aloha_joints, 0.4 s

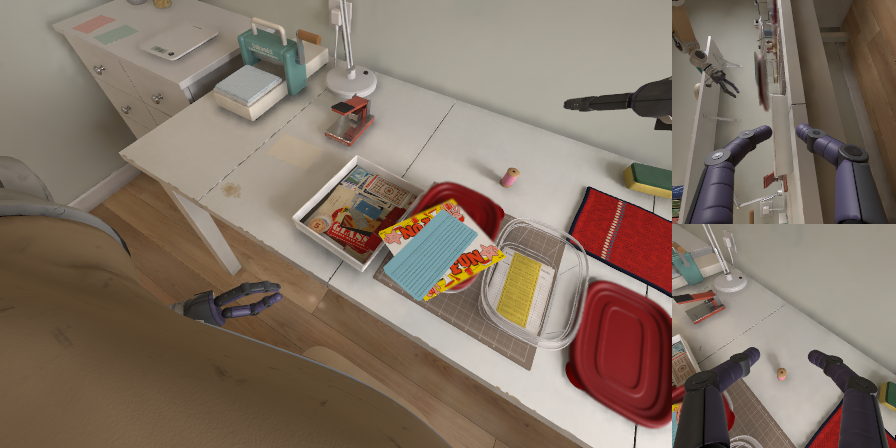R joints 84 10 -51 41 -56 -13 149, 681 -75 1017, 59 55 -60, 68 -73 0, 54, tips 0 -35 146, 0 35 146. L joints -43 53 -43 104 36 41 24, 184 246 784, 79 -61 -9, -7 5 -100, 26, tips 0 22 146, 0 -21 146. Torso joints 459. Camera 83 40 1315, 46 30 -83, 55 -84 0
[-0.742, 0.933, -0.750, 1.820, 0.625, 0.709, 0.424, 0.21, 0.000, 0.022, 0.146, 0.000, -0.021, 0.146, 1.469, 0.175, -0.896, 0.712, -0.974, -0.221, 2.592, 0.42, 0.000, -0.035, 0.146, 0.000, 0.035, 0.146, 0.459]

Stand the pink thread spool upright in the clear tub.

[-0.753, 0.931, -0.729, 1.829, 0.613, 0.714, 0.411, 0.21, 0.000, 0.022, 0.146, 0.000, -0.021, 0.146, 1.457, 0.177, -0.819, 0.739, -0.999, -0.282, 2.562, 0.43, 0.000, -0.035, 0.146, 0.000, 0.035, 0.146, 0.418]
